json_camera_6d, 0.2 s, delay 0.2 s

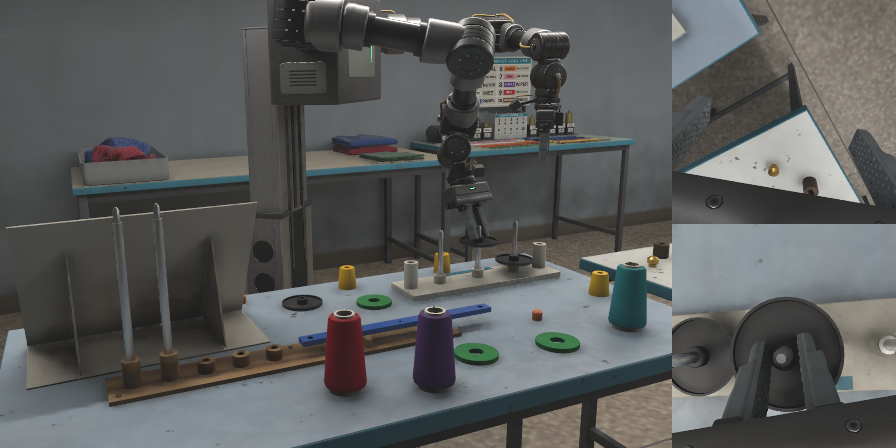R 337 24 1508, 25 95 -18, -86 13 -50, 22. L 575 -195 1764, 2 98 22, 35 -21 91, 110. Camera 485, -2 -98 -22
{"right": {"position": [0.337, 0.024, 1.508], "rotation": [0.448, -0.280, -0.849, -0.858, 0.130, -0.496], "gripper": 0.022}, "left": {"position": [0.575, -0.195, 1.764], "rotation": [-0.938, -0.058, 0.342, 0.346, -0.214, 0.913], "gripper": 0.110}}

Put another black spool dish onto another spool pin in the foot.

{"right": {"position": [0.337, 0.034, 1.511], "rotation": [0.448, -0.281, -0.849, -0.858, 0.130, -0.496], "gripper": 0.017}, "left": {"position": [0.575, -0.195, 1.764], "rotation": [-0.938, -0.058, 0.341, 0.345, -0.215, 0.914], "gripper": 0.110}}
